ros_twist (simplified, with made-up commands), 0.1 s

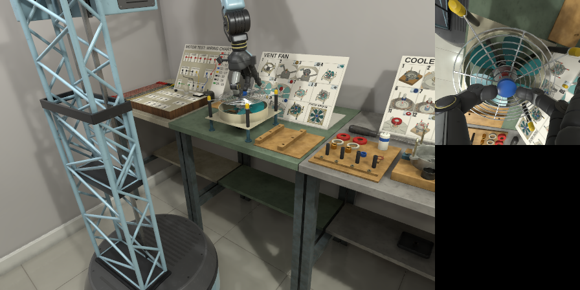R 454 -247 957, 7 0 -100, 98 17 6, 31, tips 0 -30 157, 30 127 155, 0 25 159, -30 114 166. Camera -541 -924 1322, 68 58 -45, 61 -79 -8

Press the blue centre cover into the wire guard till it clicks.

twist: {linear: {x: 0.000, y: 0.000, z: 0.000}, angular: {x: 0.00, y: 0.00, z: 0.00}}
gripper: {position: 0.038}
thumb: {thumb_x: 0.000, thumb_y: -0.022, thumb_z: 0.000}
index: {index_x: 0.000, index_y: -0.011, index_z: 0.011}
middle: {middle_x: 0.000, middle_y: 0.025, middle_z: 0.000}
ring: {ring_x: 0.000, ring_y: 0.019, ring_z: -0.017}
